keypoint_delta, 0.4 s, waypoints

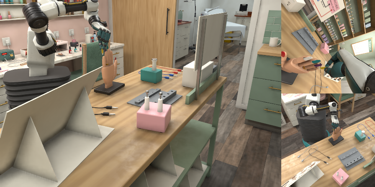R -205 243 1265, -11 89 -43, 83 -16 -54, 0, tips 14 42 124, 16 54 125, 6 45 63, -11 42 56, -22 42 51. Base. Camera 503, 0 38 93, 100 -1 0

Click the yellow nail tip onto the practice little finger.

R499511505502498493502498495t505522490i504479490m500499501r500500500l500500500 B500500499
